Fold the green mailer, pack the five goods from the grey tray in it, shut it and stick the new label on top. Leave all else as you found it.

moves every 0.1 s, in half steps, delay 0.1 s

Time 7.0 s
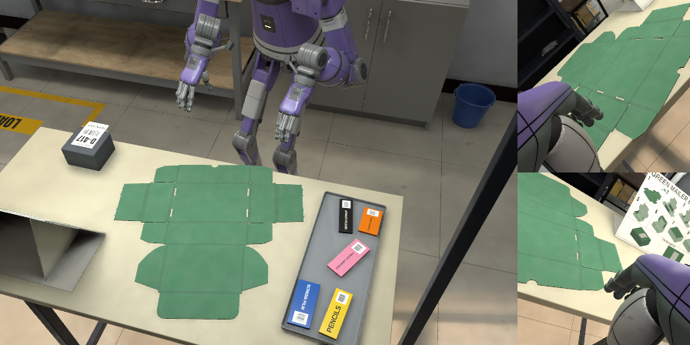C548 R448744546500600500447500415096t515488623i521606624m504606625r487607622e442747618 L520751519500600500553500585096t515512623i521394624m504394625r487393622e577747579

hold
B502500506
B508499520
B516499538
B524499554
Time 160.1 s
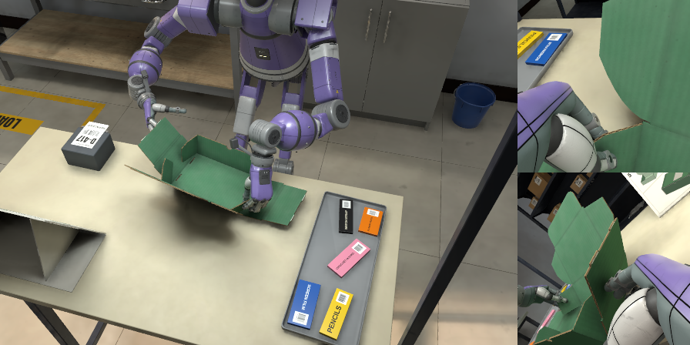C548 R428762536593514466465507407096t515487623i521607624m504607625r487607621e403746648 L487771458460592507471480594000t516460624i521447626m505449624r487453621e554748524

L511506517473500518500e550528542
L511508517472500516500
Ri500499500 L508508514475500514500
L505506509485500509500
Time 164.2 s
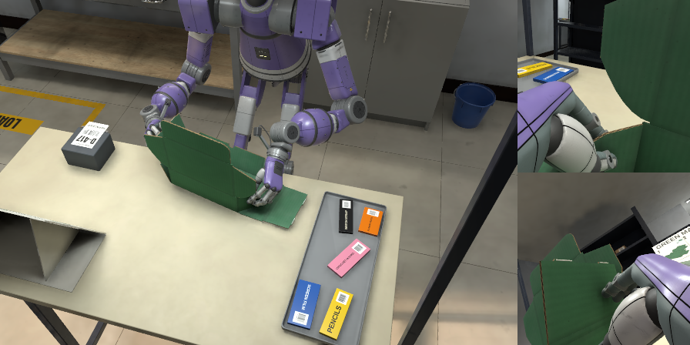C548 R429763514575513435455437436075t515508627i521596627m504600626r487602621e436773625 L491774464438573471472515595000t516460624i521447626m505450624r487453621e572761547

R525490486508494529500t500480497i501508497m500502499e448484505
R523492487509494531500i501509496r500499500e444482506
R521494488510494530500i501512496e447480503 Lt499471485m500503499
R519494488508496527500i501508496e452480500
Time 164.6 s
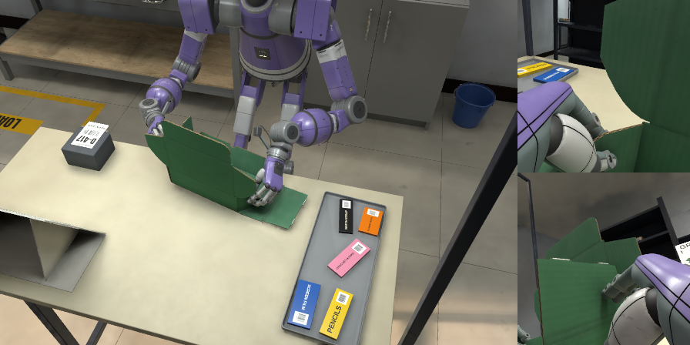C548 R434762512572532439472433432085t515499625i521598627m504600625r487601621e426770626 L491774464438573471472515595000t516460624i521447626m505450624r487453621e572761547

R514496492505498516500i501504498
Ri500500499
Ri500498500
Ri500498501
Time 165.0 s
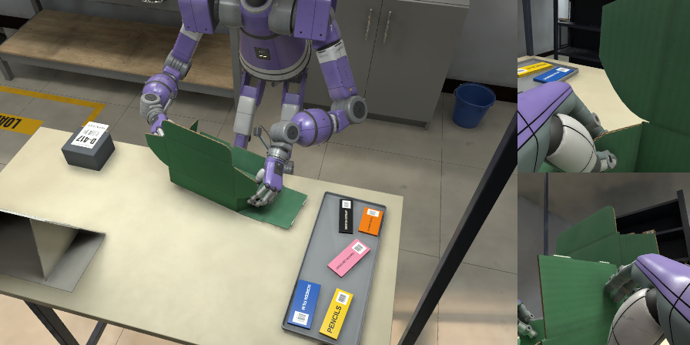C548 R436761510569544442482433428094t515493624i521605623m504600625r487601621e419768626 L491774464438573471472515595000t515460624i521447626m504449625r487453621e572761547

Ri500497501
Ri500497502
R504498499496498505500t500498500i500496502m500502500r500502500
R515492496489494511500i500497502
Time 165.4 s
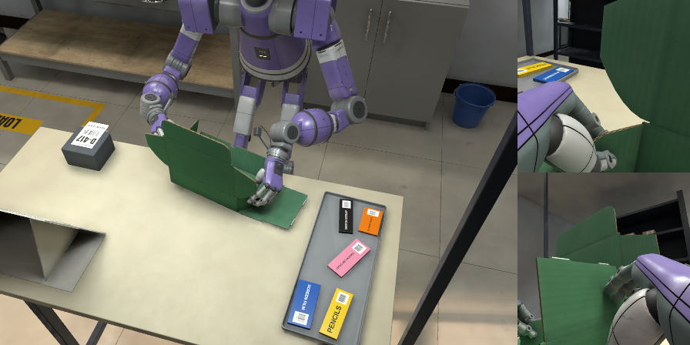C548 R436761510569544442482432429093t515493624i521602624m504600625r487601621e419768626 L491774464438573471472515595000t515460624i521447626m504449625r487453621e572761547

R519490495489492519500t500501500m500500501r500499500
R516496498496492524500r500499500
R513500500501492527500t500503501m500498500r500497500
R513502500502494526500t500508502i500496501m500497500 Lt499472486i497526487
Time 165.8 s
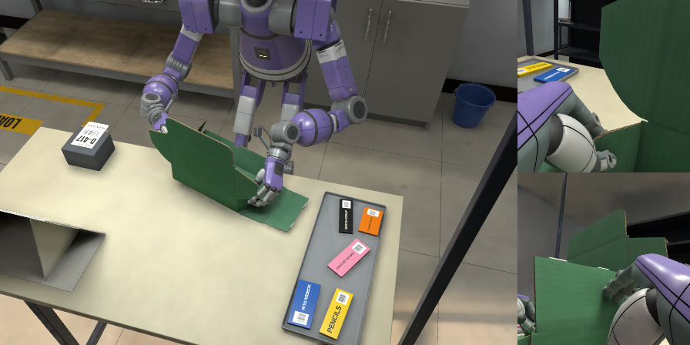C548 R439760510566548442493427432092t515493624i521599626m504601625r487601621e419768624 L491774464439573471472515595000t516460623i521447626m504449625r487454621e572761547

R513502500502492526500t500517502i500491501m500495500r500496500
R513504500502492526500t501528501i500485501m500492500
R511506501504492528500t501524500i500488501m500493500r500496500
R511508501505492526500t501524497i500487500m500491500
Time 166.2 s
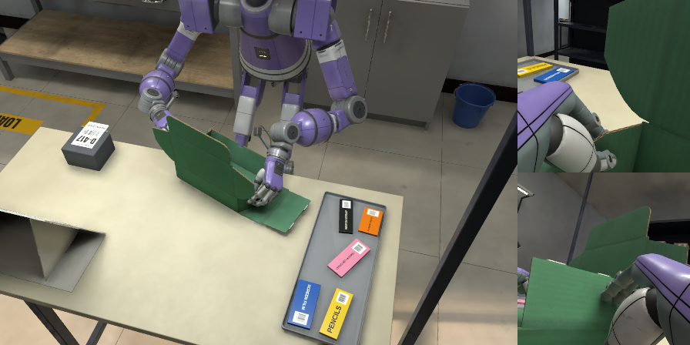C548 R441761510559560446510428431067t515510627i520589627m504595625r487597621e412764624 L491774464439573470472515595000t516460624i522447626m504449625r487454621e572761547

R511508501505490526500t500511496i500491498m500491499r500495500
R511508501505490526500t499483499i501504498m500495500r500491500
R510508503503494520500t499471500i501513497m500505500r500498500
R504504502501496512500i501515498
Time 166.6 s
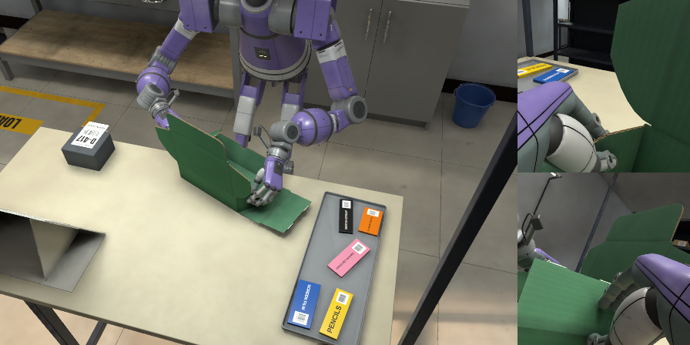C548 R443762511550572451527433430041t516527624i520580626m504585625r487591621e406760622 L491774464439573471472515595000t516460624i522447626m504449625r487453621e572761547

Ri501513498m500505500
Ri500505500
Rt500499500i500498501m500503501
R505504496500502503500
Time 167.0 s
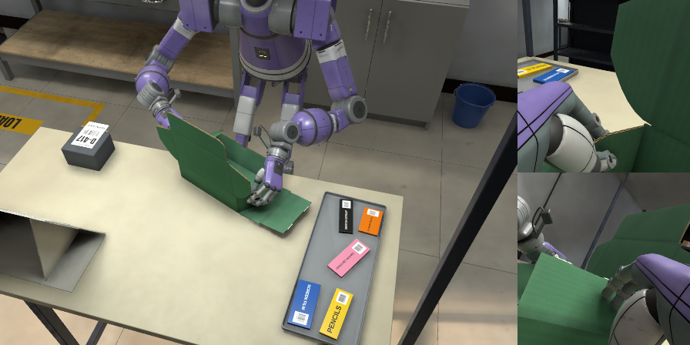C548 R443763511547574452531435431075t515502624i521596624m504589625r487592621e404759621 L491774464439573471472515595000t516460624i522447626m504449625r487453621e572761547

R506506495496506508500i500496501m500504501
R509508493494510512500
R511508491493510513500
R511510491493510513500
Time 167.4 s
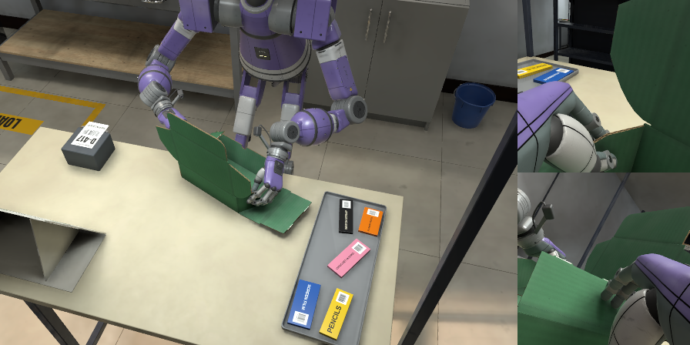C548 R444764510541575448532435431075t515502624i521591625m504592625r487592621e405760622 L491774464439573471472515595000t516460624i522447626m504449625r487453621e572761547

R509510493493510513500m500499500
R508512494494510512500t500502500i500499500m500500499r500498500
R508510494497510512500t500506500i500496500m500499499
R508512494500510513500t500513501i500492501m500497500r500497500
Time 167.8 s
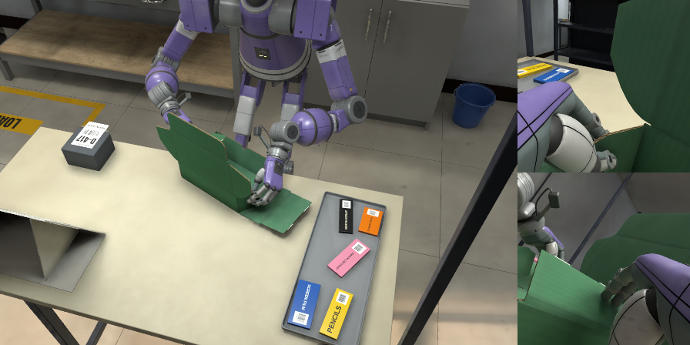C548 R445765509530575442533434433074t515502624i521591625m504593625r487592621e410763623 L491774464439573471472515595000t516460624i522447626m504449625r487453621e572761547

R508512494500508513500t501521499i500487500m500493500
R506510495500506510500t500497500i500499500m500497500
R503508498499504506500i500502500m500499500
Rt500488500i500503500
